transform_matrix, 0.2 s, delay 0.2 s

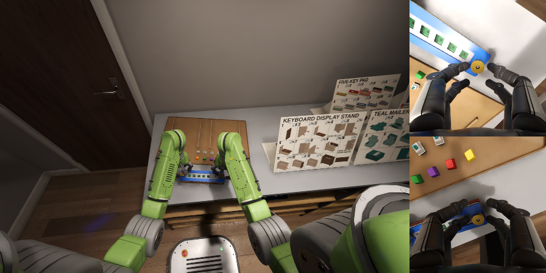R 433 -131 53, 1 0 -100, -48 -88 0, 31, tips 18 -24 147, 18 24 147, -18 24 147, -18 -24 147. L 461 77 53, 0 0 -100, -39 92 0, 31, tips 19 24 146, 18 -23 147, -18 -23 146, -18 24 147. Base. Head -6 52. Camera 107 -7 775, 61 -6 -79, -10 -100 0
right matrix: 0.878 -0.479 0.005 0.433 -0.479 -0.878 -0.002 -0.131 0.006 -0.001 -1.000 0.053; gripper: 0.031; thumb: 0.018 -0.024 0.147; index: 0.018 0.024 0.147; middle: -0.018 0.024 0.147; ring: -0.018 -0.024 0.147
left matrix: -0.919 -0.393 -0.004 0.461 -0.393 0.919 0.002 0.077 0.003 0.004 -1.000 0.053; gripper: 0.031; thumb: 0.019 0.024 0.146; index: 0.018 -0.023 0.147; middle: -0.018 -0.023 0.146; ring: -0.018 0.024 0.147
base: 0.000 0.000 0.000
head: -0.096 0.909

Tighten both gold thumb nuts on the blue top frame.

right matrix: 0.873 -0.487 -0.004 0.433 -0.487 -0.873 -0.001 -0.131 -0.003 0.003 -1.000 0.054; gripper: 0.019; thumb: 0.018 -0.016 0.147; index: 0.018 0.017 0.147; middle: -0.018 0.015 0.147; ring: -0.018 -0.017 0.147
left matrix: -0.927 -0.375 0.004 0.462 -0.375 0.927 0.002 0.076 -0.004 0.000 -1.000 0.054; gripper: 0.018; thumb: 0.019 0.018 0.146; index: 0.018 -0.015 0.147; middle: -0.018 -0.016 0.146; ring: -0.018 0.017 0.147
head: -0.097 0.908
